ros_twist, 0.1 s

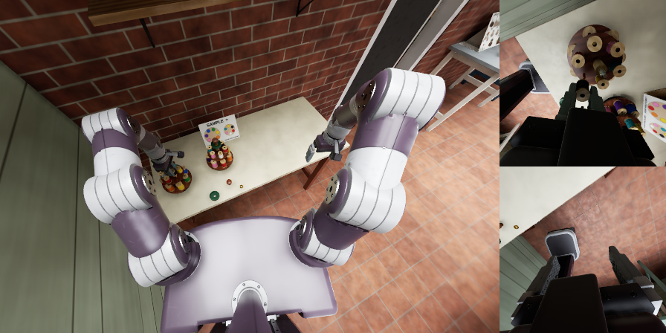R 385 -339 1132, 0 0 -100, 0 -100 0, 94. L 463 336 990, 1 0 -100, 99 -17 1, 25. Base. Camera 10 -6 1745, 51 -5 -86, -10 -100 0

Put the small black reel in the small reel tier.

right_twist: {linear: {x: 0.000, y: 0.000, z: 0.000}, angular: {x: 0.00, y: 0.00, z: 0.00}}
right_gripper: {position: 0.094}
left_twist: {linear: {x: 0.001, y: 0.007, z: -0.014}, angular: {x: 0.00, y: 0.00, z: 0.00}}
left_gripper: {position: 0.015}
cmd_vel: {linear: {x: 0.000, y: 0.000}, angular: {z: 0.00}}
